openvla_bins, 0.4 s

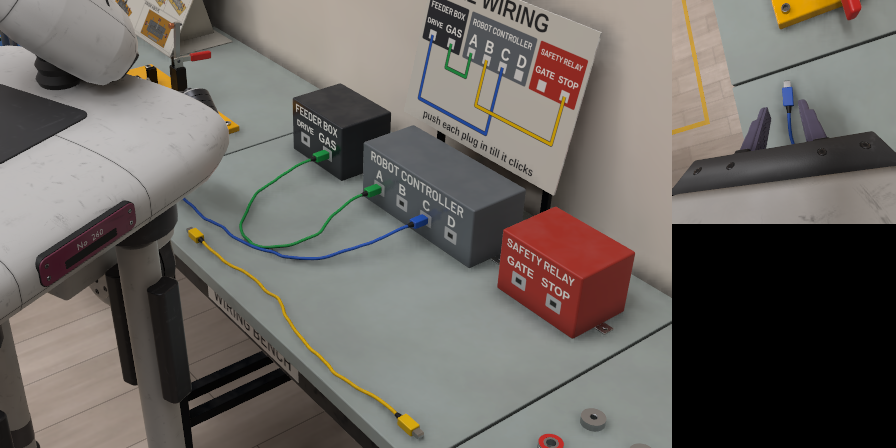R -322 -111 2010, -31 43 85, 85 -27 45, 40. Base. Camera 1049, 0 -84 -54

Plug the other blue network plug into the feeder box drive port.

123 138 155 127 146 139 92 128 128 128
